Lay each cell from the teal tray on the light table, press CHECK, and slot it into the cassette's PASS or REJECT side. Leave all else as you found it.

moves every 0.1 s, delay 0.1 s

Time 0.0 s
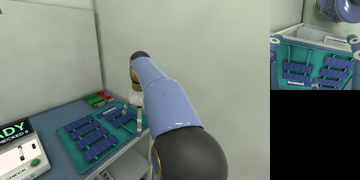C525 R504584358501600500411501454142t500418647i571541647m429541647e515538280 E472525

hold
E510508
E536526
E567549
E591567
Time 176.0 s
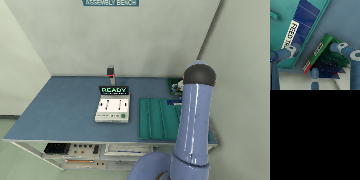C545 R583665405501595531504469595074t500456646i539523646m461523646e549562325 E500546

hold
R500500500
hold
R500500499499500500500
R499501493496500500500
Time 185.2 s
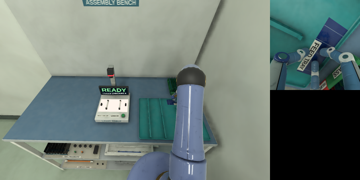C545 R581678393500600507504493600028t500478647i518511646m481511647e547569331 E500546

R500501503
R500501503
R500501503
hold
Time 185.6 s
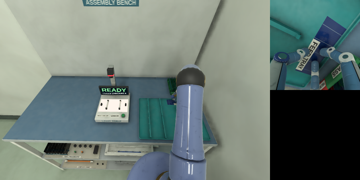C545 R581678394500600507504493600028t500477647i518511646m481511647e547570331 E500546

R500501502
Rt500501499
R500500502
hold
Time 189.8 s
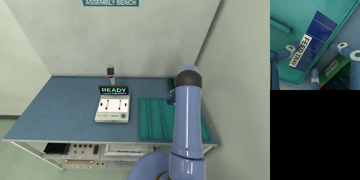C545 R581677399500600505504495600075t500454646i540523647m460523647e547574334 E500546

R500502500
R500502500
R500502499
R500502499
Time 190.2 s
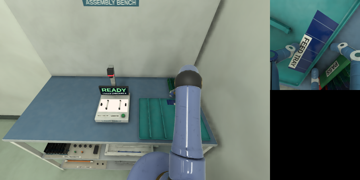C545 R581678399500600505504495600075t500454646i540523647m460523647e547575334 E500546

R500500500
hold
hold
hold
Rt500499501
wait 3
R500501500
R500502500
Rt500498500
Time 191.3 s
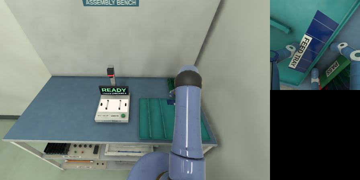C545 R581678399500600505504495600075t500455647i540523647m460523647e547575334 E500546

hold
R500502501
R500501502t500498500
R500502503
hold
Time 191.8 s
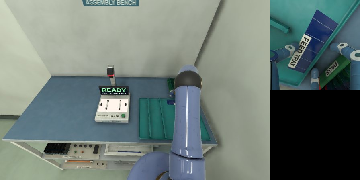C545 R581678400500600504504496600077t500453647i540523647m460523647e547576334 E500546

R500502502t500501500
R500502503
Rt500502500
R500501503t500504500
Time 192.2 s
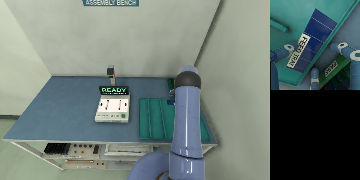C545 R581678400500600504504496600078t500450647i540523647m460523647e548576335 E500546

hold
R500502502t500505500
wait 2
Rt500505499
R500501502t500506499
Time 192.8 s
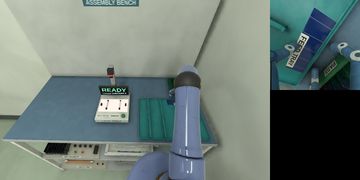C545 R581678401500600504504496600077t500452647i540523647m460523647e548577335 E500546

hold
Rt500504500
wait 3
R500500501
R500499501
R500498501t500503500
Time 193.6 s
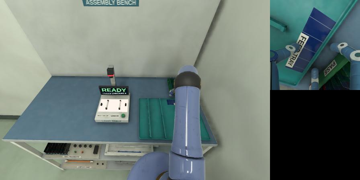C545 R581678401500600504504496600075t500454646i540523647m460523647e548577335 E500546

R500497501
R500496501
R500497501
R500498501t500504500
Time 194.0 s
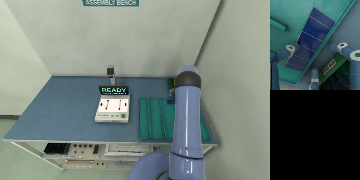C545 R581677401500600505504495600076t500454647i540523647m460523647e548576335 E500546

hold
hold
hold
R500499501
R500497502
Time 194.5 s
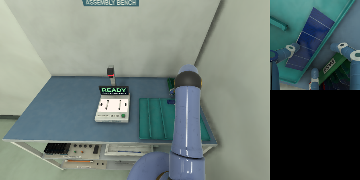C545 R581676401500600505504495600076t500454647i540523647m460523647e548576335 E500546

R501497502
R501497501
hold
Rt500498500
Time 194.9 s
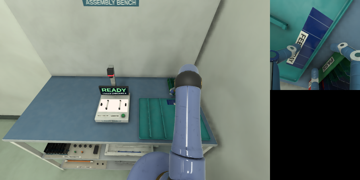C545 R581675402500600505504495600074t500457647i540523647m460523647e548576334 E500546

Rt500497500
Rt500497500
R500499499t500497500i502501500m498501500
R500493494t500492500i506504500m494504500
R500487489500502500500t500490500i509505500m491505500
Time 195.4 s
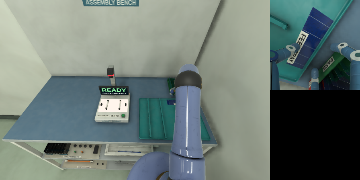C545 R581675401500600505504495600076t500454647i540523647m460523647e548576334 E500546

R499488487500507500500i507504500m493504500
R498495486499513500500
R498499483498518500500
R498499480498522500500
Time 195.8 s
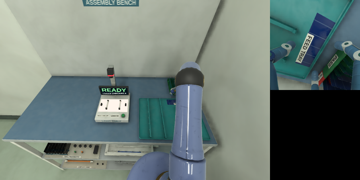C545 R581671396500600505514495599095t500445647i548528647m452528647e546570331 E500546

R497499479498523500500
R497499479498524500500
R498500480498524500500
R498500480498524501500
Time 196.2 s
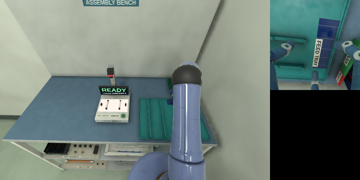C545 R580671388502600502547497588095t500444647i548528647m452528647e541565328 E500546

R498500479497524501500
R499500480498523501500
R499500481498522501500
R500500482498520501500
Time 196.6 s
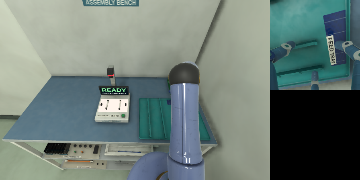C545 R579671379501600499575500566095t500444647i548528647m452528647e538562326 E500546

R499504487498515501500
R499509492499509500500
R499514497
R500514499500501500500
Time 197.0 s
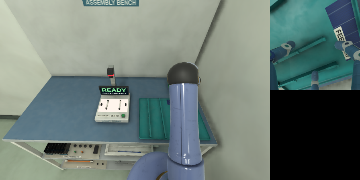C545 R578673373499600498588502547095t500444647i548528647m452528647e536561326 E500546

R500509499
R500503500
hold
hold
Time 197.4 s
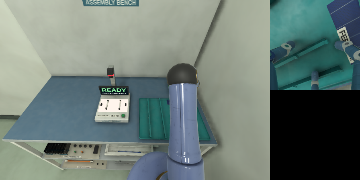C545 R578677373499600498588502547095t500444647i548528647m452528647e537563327 E500546

hold
R500500500e497502502
R500502500
R500503500
R501503500
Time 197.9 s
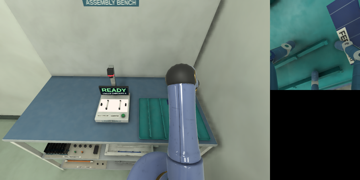C545 R578678373499600498588502547095t500444647i548528647m452528647e536564328 E500546

R501502500
R500502500
R500503500
R500500500
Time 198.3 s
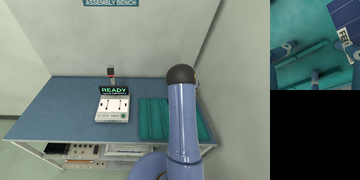C545 R578678373499600498588501547095t500444647i548528646m452528647e536564328 E500546

hold
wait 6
R500501500
R500501501
R500501502
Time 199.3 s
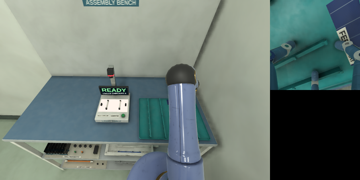C545 R578678373499600498588502547096t500444647i549528647m452528647e536564328 E500546

R500501503
R500501503
hold
R500501502i503502500
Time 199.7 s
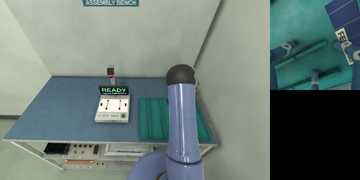C545 R578678374499600498588502547094t500444647i546527646m452528647e536565329 E500546

R500501503
R500501503i504502500
Ri505503501
R500501502
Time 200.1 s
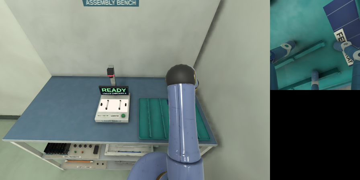C545 R578678375499600498588502547094t500444647i546527646m452528647e536565329 E500546

Ri506503501
Ri505503500
Ri506503500
hold
Ri506503500
hold
Ri506503500
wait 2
R500501501
R500500501
R500499501
R500498502i505503499
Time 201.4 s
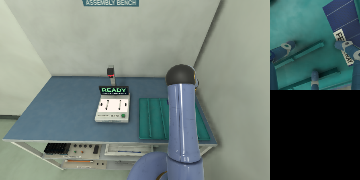C545 R578678375499600498588502547096t500444647i549528647m452528647e536565329 E500546

R500497502
R500496501i499499500
R500495501i496498500
R500495501
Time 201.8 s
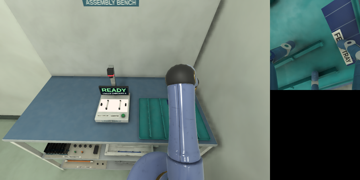C545 R578677376499600498588502547098t500444647i552530646m452528647e536565329 E500546

R500495502
R500494502
R500493502
R500493502
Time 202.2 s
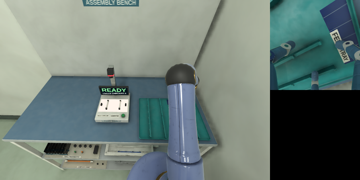C545 R578675376499600498588502547096t500444647i549528646m452528647e536564328 E500546

R500494503
R500495503
R500496503
R500496503
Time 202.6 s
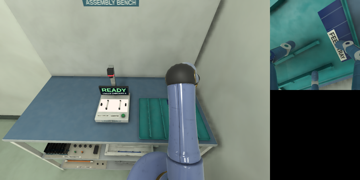C545 R578672378499600498588502547096t500444647i549528646m452528647e536563328 E500546

R500497503
hold
hold
R499500501t500499500i499499500
R493501508498500500500t500505500i494497500m505497500
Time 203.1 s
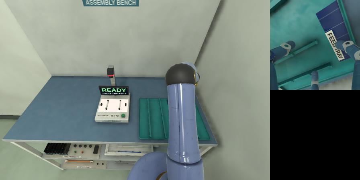C545 R578671379499600498588502547096t500444647i549528646m452528647e536564328 E500546

R485502516496500500500t500510500i489494500m510494500
R475503525494500500500t500510500i489494500m510494500
R470505529493500500500t500510500i489494500m510494500
R468507529493499500500t500511500i490494500m510494500
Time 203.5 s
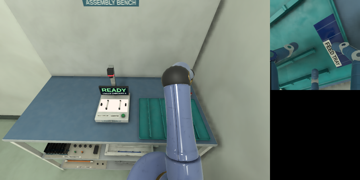C545 R572672385499600492588504546078t500453647i540523646m460523647e533569332 E500546

R470508526495499500500t500512500i490494500m511494500
R476510517497500500500t500512500i490494500m511494500
R483511508t500512500i490494500m511494500
R491507503t500512500i490494500m511494500
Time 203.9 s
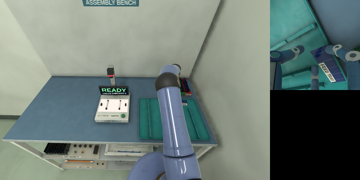C545 R560675395500599483588508546050t500467647i528516646m472516647e530581338 E500546

Rt500511500i492494501m507496500
R499502500500500501500t500504499i498498500m505497498
Rt500506497i494496497m509495496
Rt500506498i494496497m509495497
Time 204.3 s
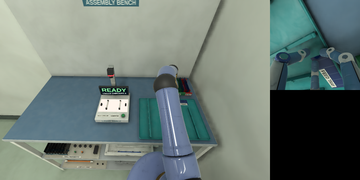C545 R557677396499599483588509546025t500480647i517510646m482511647e529582338 E500546

R501500499t500505499
R501500498
R500500497t500497502i504502503m496502503
R500501498m494503503
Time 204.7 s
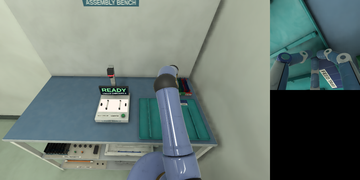C545 R558677396499599483588509546010t500485645i511507643m490506644e529582338 E500546

R500501499
R500501499
R500501500
R500501500
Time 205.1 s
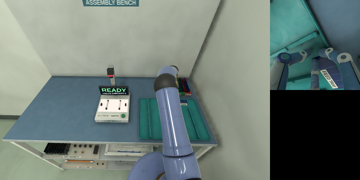C545 R558678395499599483588509546019t500482646i515509646m485509646e529582338 E500546

R501502500
R500500500
Ri501501501
hold
Ri501501501
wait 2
R504500499
R507500499
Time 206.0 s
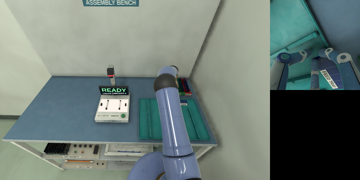C545 R558678395499599484588509546019t500482647i515508646m484509647e529582338 E500546

R508500497i501502501
R508500495
R508500493i501502501
R508501493
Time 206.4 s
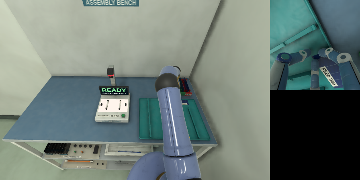C545 R561678394499599484588509546020t500482647i516509647m484509647e530581338 E500546

R508500493i501502501
R508500493
R507501493
R506501494
